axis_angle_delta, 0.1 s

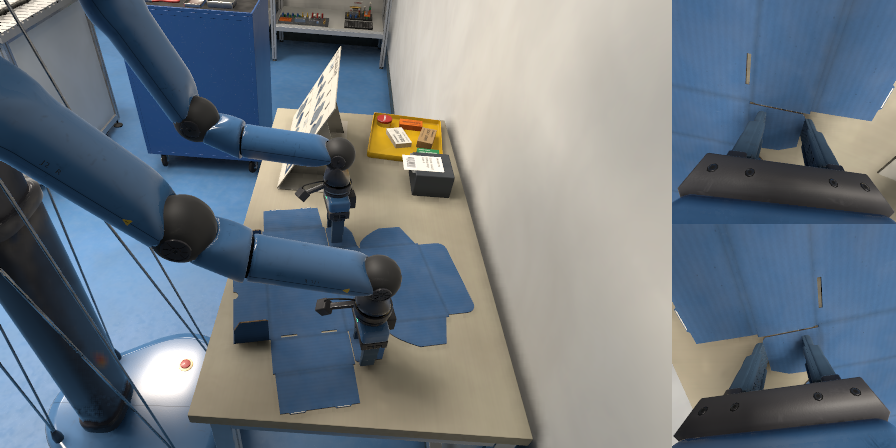R 615 -164 895, -1 5 -100, -18 98 6, 50. L 554 176 894, 1 -5 -100, -18 98 -6, 50. Base. Camera 515 -675 1677, 4 75 -67, 100 1 6

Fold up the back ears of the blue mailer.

right position: -0.1 0.6 1.2; rotation: 0.92 0.27 0.29 0.3; gripper: 4.8
left position: 0.1 -0.6 1.2; rotation: 0.09 -0.99 -0.06 0.1; gripper: 4.8
base: 0.0 0.0 0.0
